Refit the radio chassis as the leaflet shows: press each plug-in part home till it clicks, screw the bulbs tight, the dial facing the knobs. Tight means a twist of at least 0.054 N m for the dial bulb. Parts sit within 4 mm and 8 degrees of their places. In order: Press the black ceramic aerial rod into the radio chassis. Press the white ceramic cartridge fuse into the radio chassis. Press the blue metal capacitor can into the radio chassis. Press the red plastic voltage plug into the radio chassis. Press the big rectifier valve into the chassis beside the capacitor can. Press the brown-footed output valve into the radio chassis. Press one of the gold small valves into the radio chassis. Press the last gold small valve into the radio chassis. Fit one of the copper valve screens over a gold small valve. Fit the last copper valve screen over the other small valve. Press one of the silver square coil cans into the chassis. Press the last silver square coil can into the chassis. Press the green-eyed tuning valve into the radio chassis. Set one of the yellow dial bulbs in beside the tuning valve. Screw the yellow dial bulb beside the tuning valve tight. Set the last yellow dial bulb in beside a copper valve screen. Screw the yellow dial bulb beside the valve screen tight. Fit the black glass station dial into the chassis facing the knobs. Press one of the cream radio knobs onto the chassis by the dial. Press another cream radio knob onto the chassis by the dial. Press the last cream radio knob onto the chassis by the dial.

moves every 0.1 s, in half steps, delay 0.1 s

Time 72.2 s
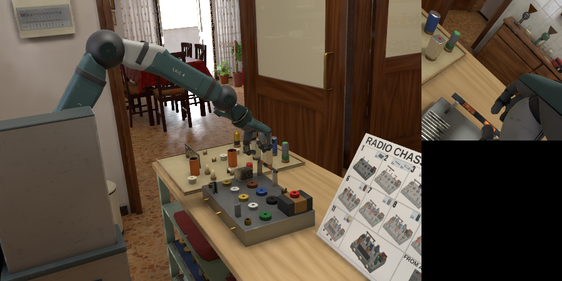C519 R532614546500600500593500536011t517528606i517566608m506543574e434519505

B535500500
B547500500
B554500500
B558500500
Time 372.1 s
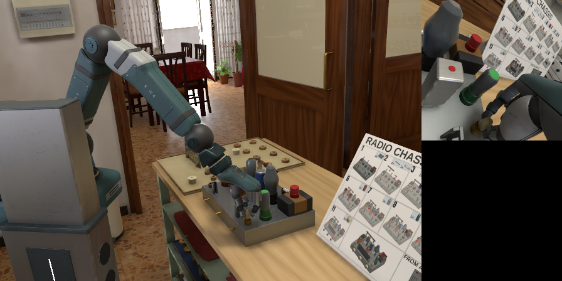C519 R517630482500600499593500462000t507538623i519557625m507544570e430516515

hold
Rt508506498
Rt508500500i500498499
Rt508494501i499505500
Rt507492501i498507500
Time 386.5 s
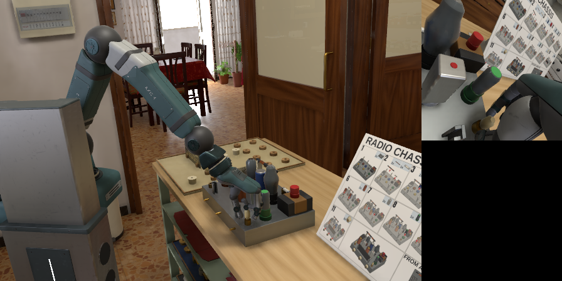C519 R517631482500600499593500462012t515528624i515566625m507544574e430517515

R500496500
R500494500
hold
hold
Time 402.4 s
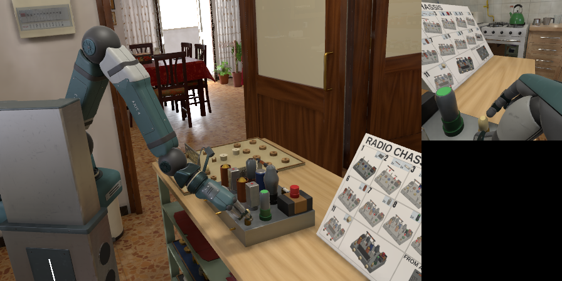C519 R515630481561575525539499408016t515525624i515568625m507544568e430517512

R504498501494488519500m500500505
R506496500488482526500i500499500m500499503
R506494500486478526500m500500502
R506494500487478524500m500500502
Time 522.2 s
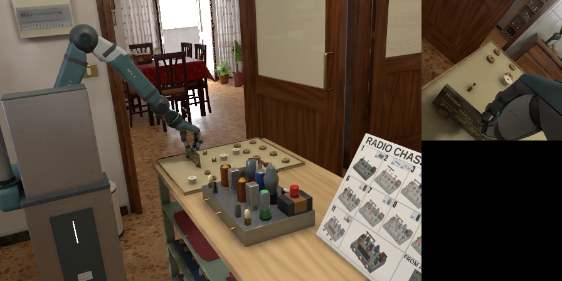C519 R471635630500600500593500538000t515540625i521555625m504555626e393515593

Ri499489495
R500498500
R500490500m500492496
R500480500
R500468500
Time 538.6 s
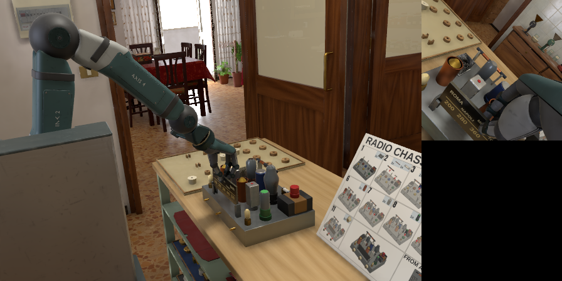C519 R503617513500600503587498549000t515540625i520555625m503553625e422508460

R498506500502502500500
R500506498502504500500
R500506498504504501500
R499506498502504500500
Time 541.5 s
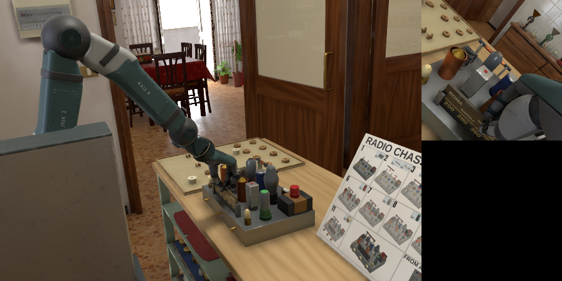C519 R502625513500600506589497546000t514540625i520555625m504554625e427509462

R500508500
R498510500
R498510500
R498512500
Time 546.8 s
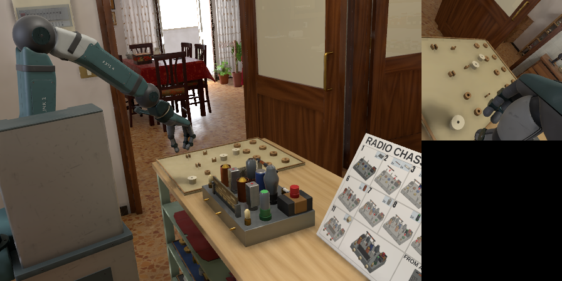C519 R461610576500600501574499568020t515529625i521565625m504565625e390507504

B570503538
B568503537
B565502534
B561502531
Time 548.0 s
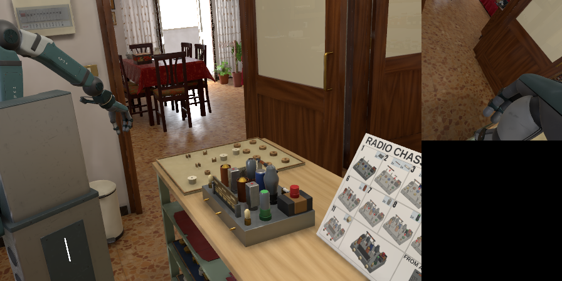C519 R400610636500600501557499582020t515529625i521565625m504565625e347507550

B500500492
B500500482
B502500472
R500500500 B503500463
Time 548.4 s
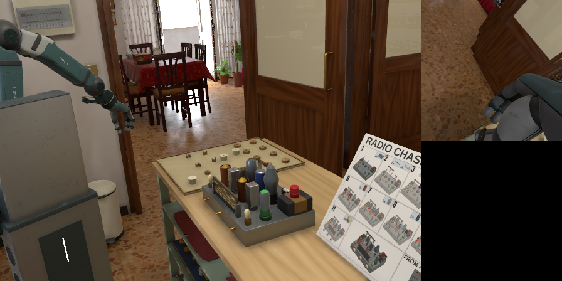C519 R405610634500600501561499579020t515529625i521565625m504565625e347507551

B504500455
B504500447
B505500439
R503500499 B506500434
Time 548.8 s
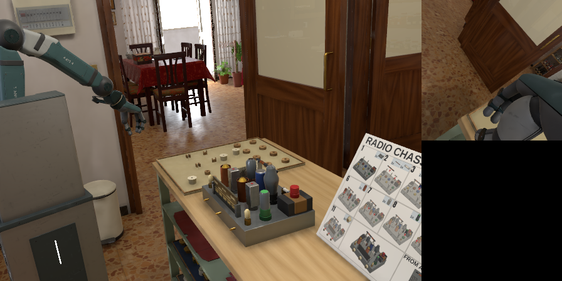C519 R419610626500600501572499569020t515529625i521565625m504565625e349507553

B506500429
B506500424
B506500421
B507500419
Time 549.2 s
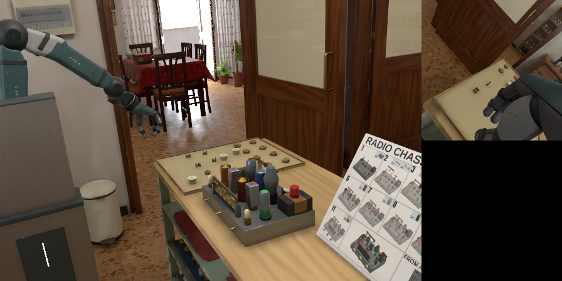C519 R437610610500600501586499551020t515529625i521565625m504565625e352507555

B507500417
B507500417
B507500419
R500500498500500500500 B507500421
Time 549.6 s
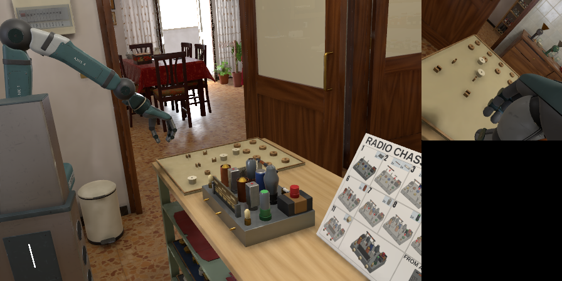C519 R452610589501600501596499529020t515529625i521565625m504565625e356507556

B506500425
B506500429
R500500500 B506500435
B505500442
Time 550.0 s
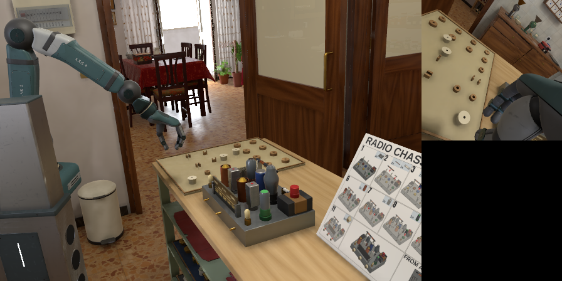C519 R460610569501600501600499508020t515529625i521565625m504565625e360507557

B504500449
B504500458
B503500466
R501500502 B502500475
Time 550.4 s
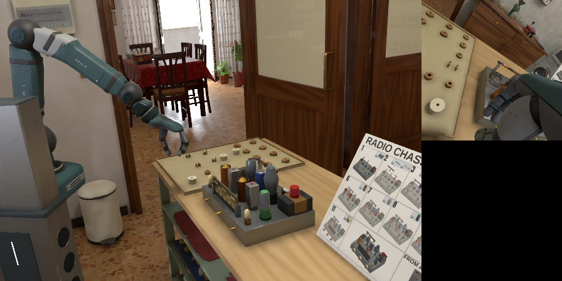C519 R463610556501600500600499494020t515529625i521565625m504565625e362507557

B502500485
R498500501 B501500494
R499500503
hold
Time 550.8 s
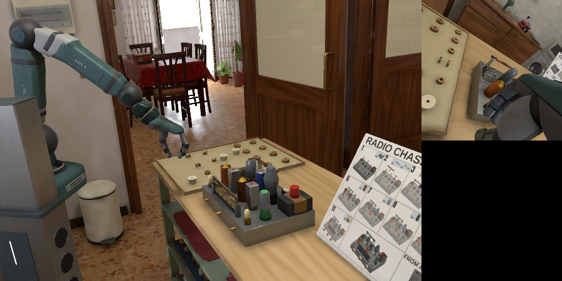C519 R464610553501600500600499492020t515529625i521565625m504565625e362507557

hold
hold
Rt500499500i500502501m500499500 B500500500
Rt499491502i499512503m501493496
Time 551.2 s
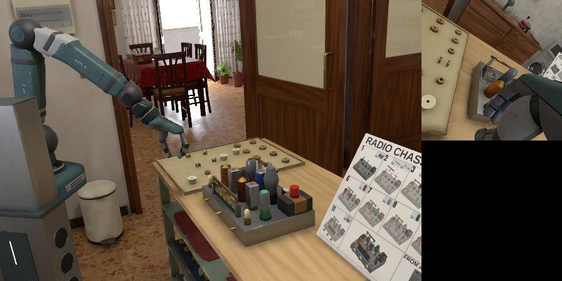C519 R464610553501600501600499492021t515529625i521565626m504564625e362507557

Rt499476502i497526502m501480476
Rt500466499i495532498m502479459
Rt501469496i496528495m501489460
Rt501480496i498516496m501499478
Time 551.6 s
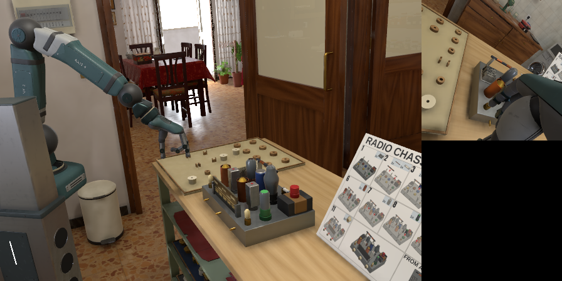C519 R464610553501600501600499492058t515497625i517598626m505542585e362507557

Ri499507498m501500492
Rm500500495
hold
hold
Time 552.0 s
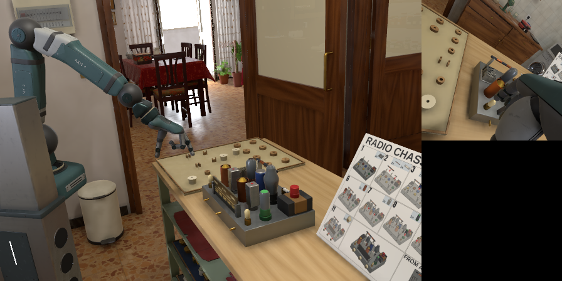C519 R464610553501600501600499492071t515488623i516606624m506543575e362507557

hold
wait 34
R502502504504504498500t500517502i500482502
R504506509507508495500
R504512516510510494500t500514501i500485501
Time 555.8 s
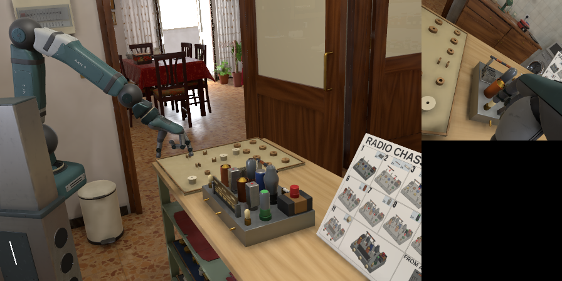C519 R464611554502600503599498489052t515500625i516591626m506543574e363507557

R506514519514514492500t500510500i500489500
R508518525520518490500t500511500i500489500
R510520528521520489500t500501500i499500500
R510522528523520488500t500506499i500495499m500500499
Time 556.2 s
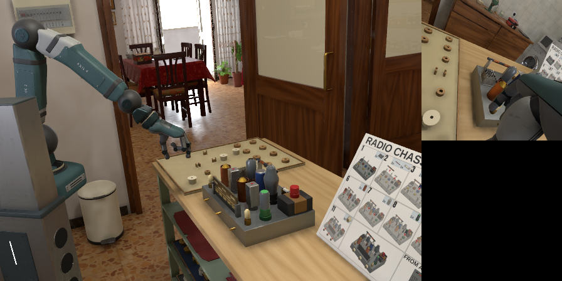C519 R466615559510598515597493476035t515511625i515580626m506543574e365508557

R510522528525520487500t500502500i500497500m500501500
R510522528525520487500i500496500
R510522528526520489500m500500501
R508524529528520488500t500508499i500492499m500500499
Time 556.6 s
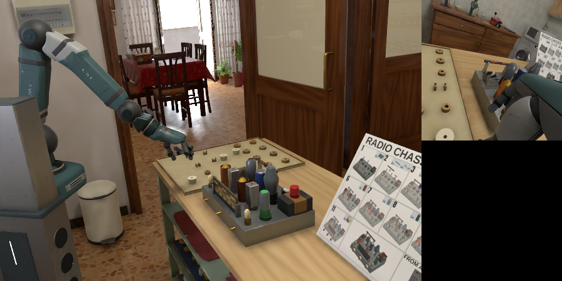C519 R469619566522593531591492460032t515513625i515577626m506544574e371509557

R509522527528518488500t500503500i499500500m501500500
R509524527526516489500t500505499i500496499m500500499
R509526527528516488500t500499500i500504500m500500501
R510534524528516490500
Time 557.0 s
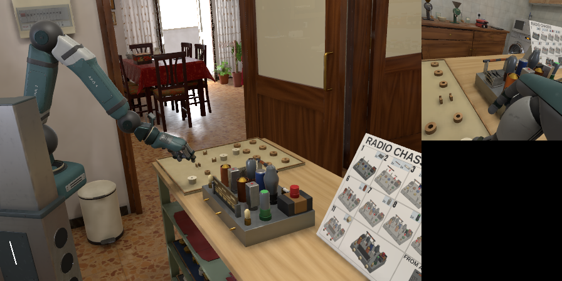C519 R471624572535582545584494447025t516518624i515574625m506544574e379511559

R508544520528516490500
R507550517524514490500
R503552512520512492500
R500546506515508494500
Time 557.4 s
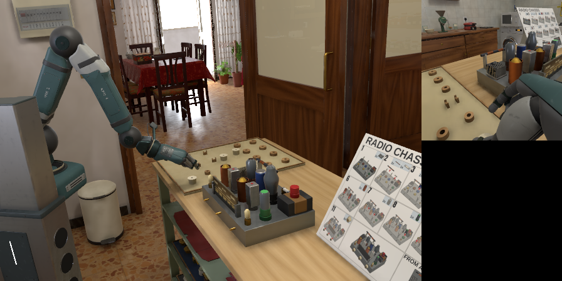C519 R473634576545570555578499438029t515517624i515577625m506544574e394517560

R499534503509506496500
R498518501
R499506498
R499500498499500498500
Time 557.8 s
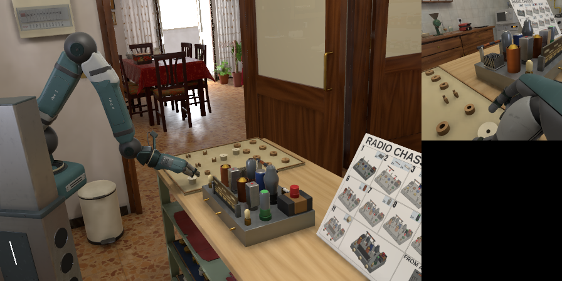C519 R473638576547567557576500436029t515517624i515577625m506544574e400521561

R500500500
hold
hold
R501504497
R503508497
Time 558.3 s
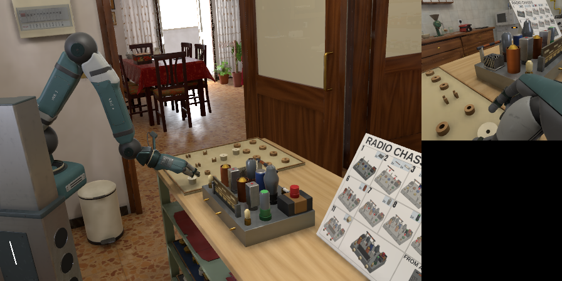C519 R473638576548567557577500436029t515517624i515577625m506544574e400521561

R502512499
R502512499
R502510499
R500510500
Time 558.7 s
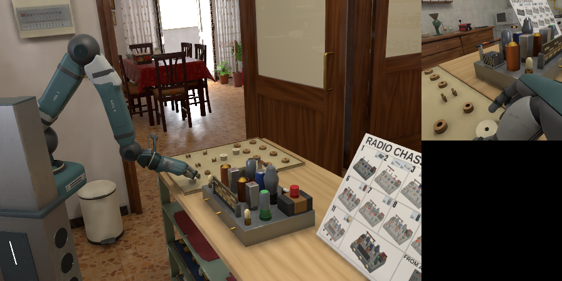C519 R474641576548567557576500436029t515517624i515577625m506544574e403523561

R500512500
R500510500
R499510498
R499510498
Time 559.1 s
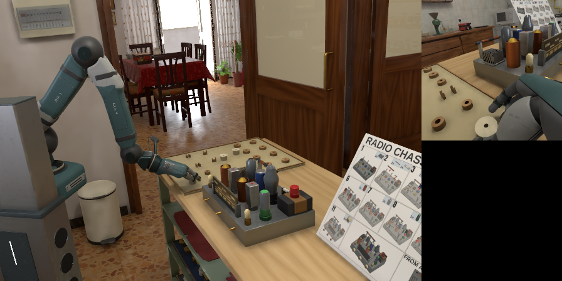C519 R474643576548567557576500436029t515517624i515577625m506544574e405525561

R499510498
R500506500
R500502500
hold
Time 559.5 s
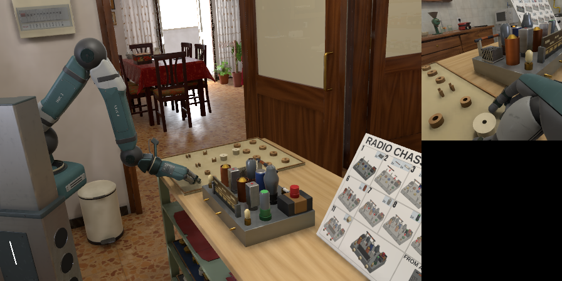C519 R474645576548567556576500435029t515517624i515577625m506544574e406526561

hold
R500502500t500505500i500496500
R498502501
Rt500505500i500496500
Rt500504500i500496500
Rt500504500i500496500
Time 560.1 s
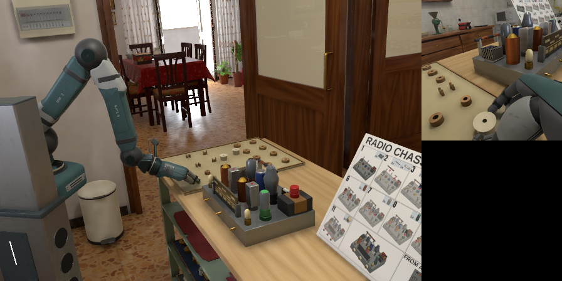C519 R473645576548567557576500436022t516522624i515573625m506544574e407526561

Rt500504500i500496500
Rt500504500i500496500
Rt500504500i500496500
Rt500501500i500496500
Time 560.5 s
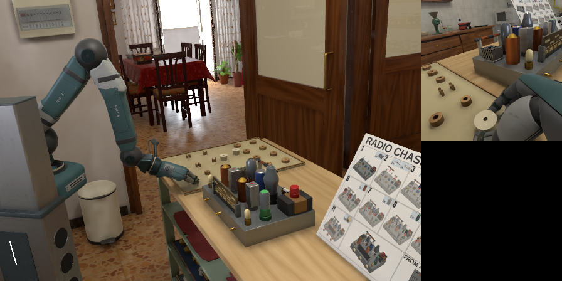C519 R473645576548567557576500436016t516526625i515569625m506544574e407526561

Rt500503499i500498499m500500499
Rt500507498i501494498m500500497
Rt500508498
Ri500494499m500500497
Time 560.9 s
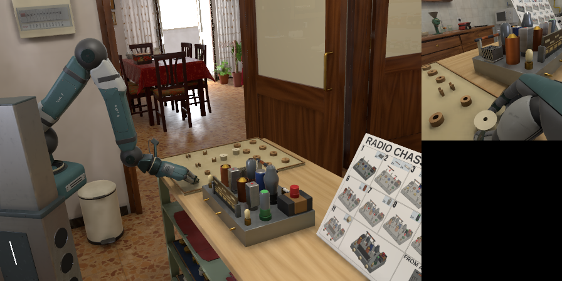C519 R473645576548567557576500436014t516527624i516568625m506544572e407526561

Ri500494499m500500497
Rm500500497
Rt500508498i501492498m500500497
R503498501495498504500t500509498i501491498m500500497
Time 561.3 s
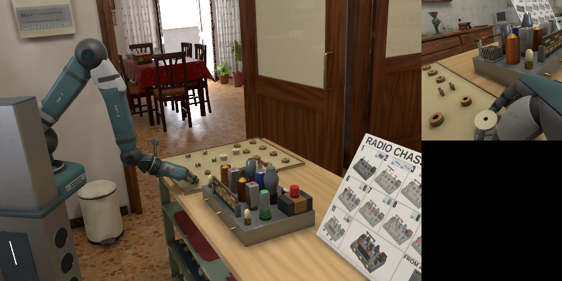C519 R473645576548567557576500436013t515527624i515568625m506544569e407526561

R504494500489494509500m500500497
R503488501484488513500t501509498m500500497
R503484501478484516500m500500497
R503484503476482516500
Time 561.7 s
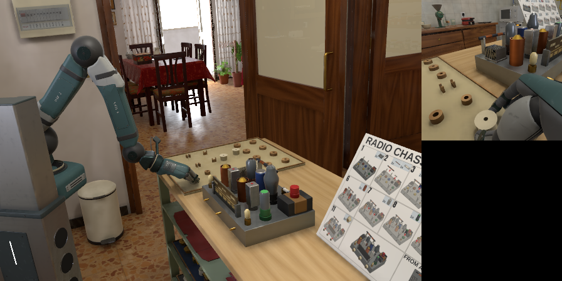C519 R474644576539575553580500440013t515527624i515567625m506544565e401522561

R503488503476480516500
R505492502476478515500m500501499
R503494503476476515500
R503494503477476512500
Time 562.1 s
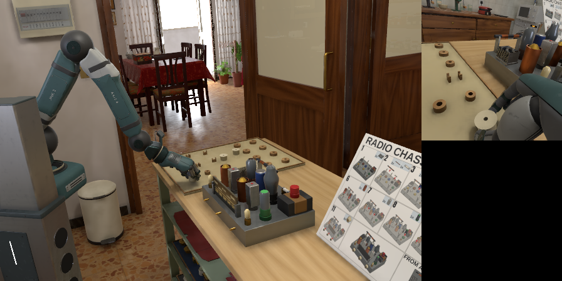C519 R474642576523588542589500454013t516527624i515567625m506544563e396519561

R503496503476476510500
R503498503477474507500
R503496503479474507500
R502498504479474507500
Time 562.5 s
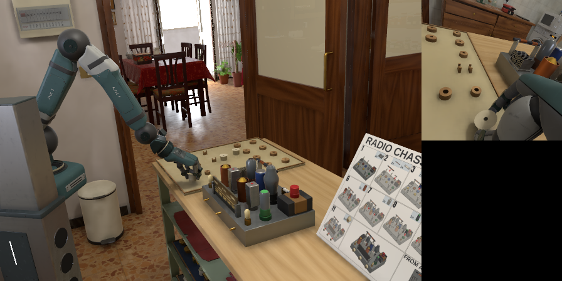C519 R474642576509595529596499471013t516527624i515567625m506545563e395518561

R502498504478472505500
R502500506480472504500
R502498506479472502500
R500500504480472500500
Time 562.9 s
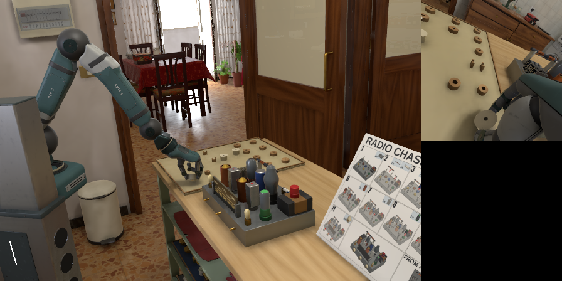C519 R474642576501599515600500491013t516527624i515567625m506545563e395518562

R500500504480472500500
R500500504480472500500
R500500504481472497500
R500500504481472497500
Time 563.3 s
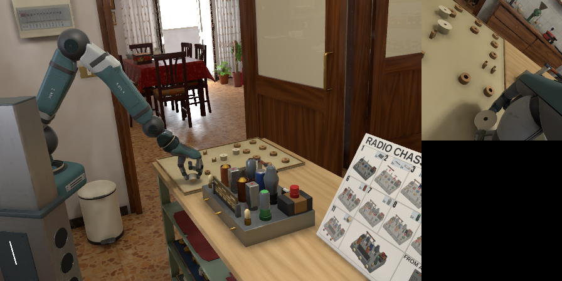C519 R474642576500600500599500513013t516527624i515567625m506545563e395518563

R500500504481472497500
R498502505481472495500
R497502503480472493500
R497502503481472491500
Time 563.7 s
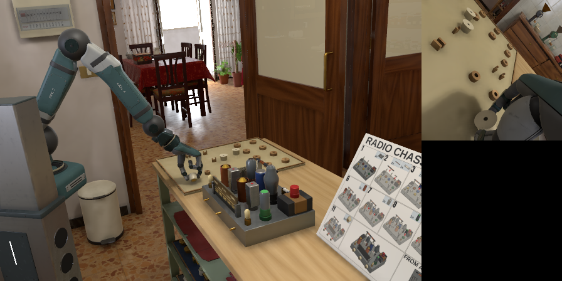C519 R474642576505599486594500534013t516527624i515567625m506545563e395518564

R498504505481472491500
R498504505481472491500
R497502503481474491500
R496502502485480491500t499509498
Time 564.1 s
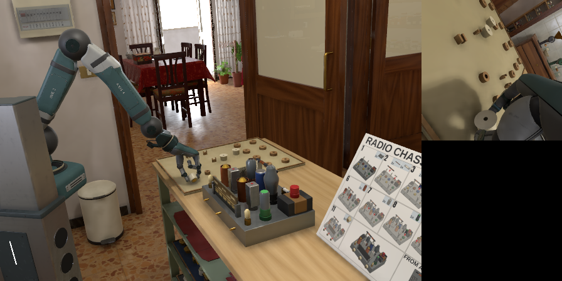C519 R474643577517595474585500553013t516527624i515567625m506545563e395518564

R496500502490486491500
R498500501494492496500
hold
hold
